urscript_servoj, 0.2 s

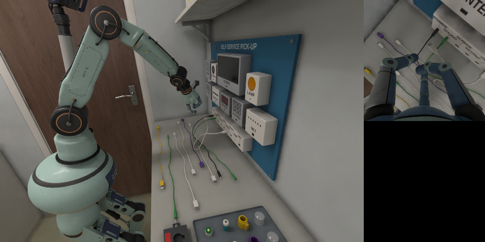R joints -15 20 108 48 19 51, 531 215 195, 40 39 -83, 24 -92 -32, 22, tips 0 -23 146, -10 -5 127, -19 11 147. Torso joints 255. Base. Camera 319 -678 539, 12 90 -42, 98 -17 -9
servoj([-0.2564, 0.3463, 1.8926, 0.8441, 0.3360, 0.8983])
rq_move(216)
set_thumb([0.000, -0.023, 0.146])
set_index([-0.010, -0.005, 0.127])
set_middle([-0.019, 0.011, 0.147])
set_torso([0.255])
set_base([0.000, 0.000, 0.0000])

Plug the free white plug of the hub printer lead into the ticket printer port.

servoj([-0.2408, 0.3674, 1.8590, 0.8281, 0.3918, 0.7402])
set_thumb([0.000, -0.023, 0.147])
set_index([-0.010, -0.005, 0.126])
set_middle([-0.020, 0.011, 0.147])
set_base([0.000, 0.000, -0.0001])
